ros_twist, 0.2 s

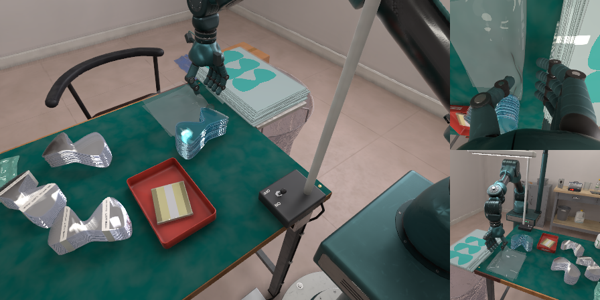R 699 111 69, 0 9 -100, 0 -100 -9, 36, tips 0 -28 144, 35 26 147, 12 26 147, -12 26 147, -35 26 146. Camera 52 489 559, 57 -40 -72, -58 -82 -1

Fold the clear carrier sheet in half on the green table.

twist: {linear: {x: 0.128, y: 0.001, z: 0.044}, angular: {x: 0.09, y: 0.01, z: 0.00}}
gripper: {position: 0.037}
thumb: {thumb_x: 0.000, thumb_y: 0.000, thumb_z: 0.000}
index: {index_x: 0.000, index_y: 0.000, index_z: 0.000}
middle: {middle_x: 0.000, middle_y: 0.000, middle_z: 0.000}
ring: {ring_x: 0.000, ring_y: 0.000, ring_z: 0.000}
little: {little_x: 0.000, little_y: 0.000, little_z: 0.000}
